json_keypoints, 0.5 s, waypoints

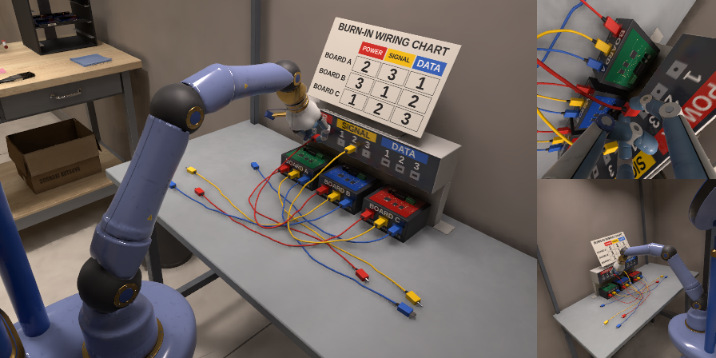R 705 84 1029, 55 5 -84, 84 3 55, 23, tips 0 28 102, 14 5 145, -14 4 144. Base. Camera -133 -618 1569, 59 61 -53, 73 -68 3
{"arm": {"points": [639.6, 78.2, 1129.3, 687.4, 83.9, 1017.3, 723.1, 85.0, 1040.8], "thumb": [0.0, 28.4, 101.7], "index": [14.4, 4.7, 144.7], "middle": [-14.0, 4.2, 143.7]}, "base": [0.0, 0.0, 0.000]}

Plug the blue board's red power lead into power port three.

{"arm": {"points": [659.8, 77.1, 1130.0, 713.6, 83.4, 1022.1, 736.3, 84.1, 1036.8], "thumb": [0.0, 28.4, 101.8], "index": [-1.7, 1.5, 136.8], "middle": [1.7, 2.6, 136.1]}, "base": [0.2, 0.0, 0.000]}
